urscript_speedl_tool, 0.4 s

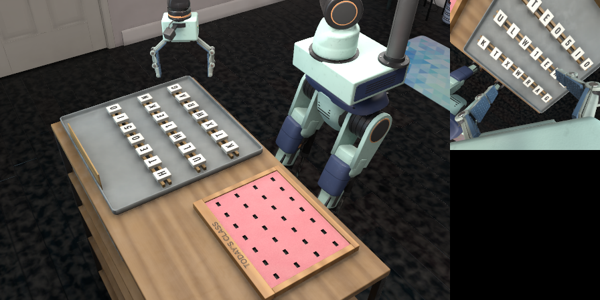R -128 774 1219, 1 100 -6, -100 1 2, 138. Base. Camera 957, -1 66 75, 100 1 0

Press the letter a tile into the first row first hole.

speedl(in_tool([-0.164, 0.042, 0.119, 0.01, -0.06, -0.78]), a=5)
rq_move(0)
set_base([0.000, 0.000, 0.000])
